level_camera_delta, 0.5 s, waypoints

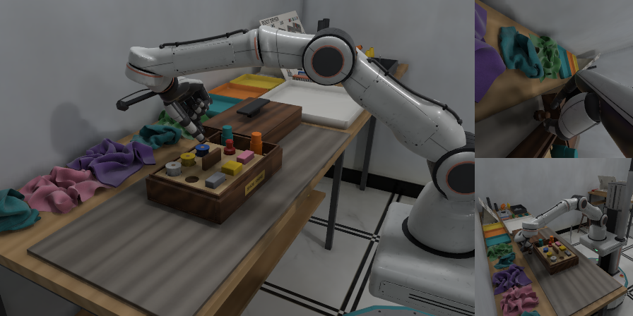R -105 463 1108, 50 86 6, -5 -5 100, 13, tips 21 42 176, 22 92 178, 9 61 105, -14 57 94, -30 55 84. Camera 536, 0 44 90, 100 -1 0

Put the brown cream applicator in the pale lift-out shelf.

R510520502500500500499t500499500i500499500m500500500r500500500l500500500
